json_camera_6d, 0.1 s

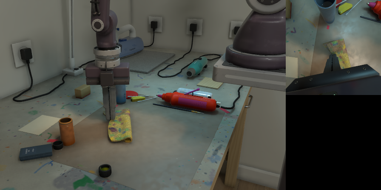R -90 54 793, 1 92 38, 100 -1 1, 2. Camera 381, -1 -92 -38
{"arm": {"position": [-0.090, 0.054, 0.793], "rotation": [-0.010, -0.384, 0.923, 1.000, -0.011, 0.006], "gripper": 0.002}}

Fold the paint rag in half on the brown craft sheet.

{"arm": {"position": [-0.090, 0.059, 0.796], "rotation": [-0.012, -0.381, 0.924, 1.000, -0.007, 0.011], "gripper": 0.000}}
